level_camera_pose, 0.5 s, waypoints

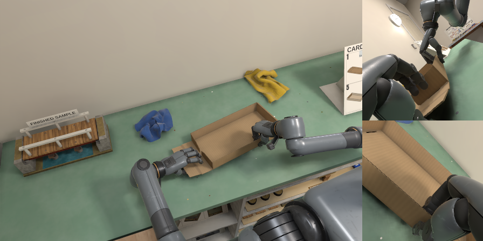R 247 979 670, 0 100 0, -56 0 83, 0, tips 17 39 123, 24 51 125, 6 51 123, -13 48 121. L -20 988 577, 56 77 31, -67 64 -37, 50, tips 17 -14 123, 27 -80 125, 6 -80 124, -16 -80 121. Camera 1027, -5 77 63, 100 7 0
R562745417500600500444500583000t500500500i500500500m500500500r500500500 L495747394556577531433564463050t500500500i500500500m500500500r500500500

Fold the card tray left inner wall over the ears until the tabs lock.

R562750417500600500444500583000t507536480i498475487m500495498r501492496 L495747394556577531433564463049t500499501m500499500
